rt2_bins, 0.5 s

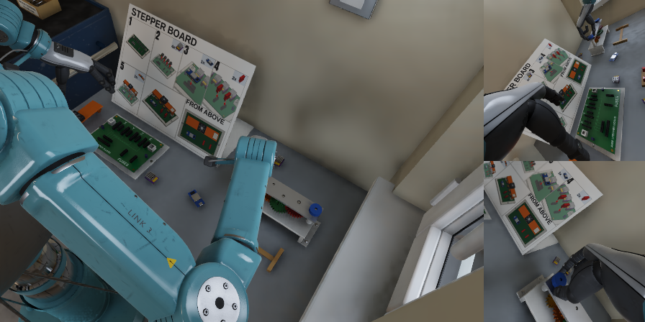R 334 -466 117, 0 0 -100, 100 4 0, 11, tips 11 29 124, 19 65 125, 7 44 70. L 367 -15 180, 0 0 -100, -59 80 0, 96, tips 15 12 123, 21 -106 124, 4 -106 125. Base. Camera -119 -539 786, 57 12 -81, 31 -95 7

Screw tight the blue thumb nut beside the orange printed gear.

0 128 128 128 128 128 128 203 128 116 130 126 139 130 128 128 128 128 128 128 128 128 128 0 128 128 128 128 128 128 128 128 128 128 128 128
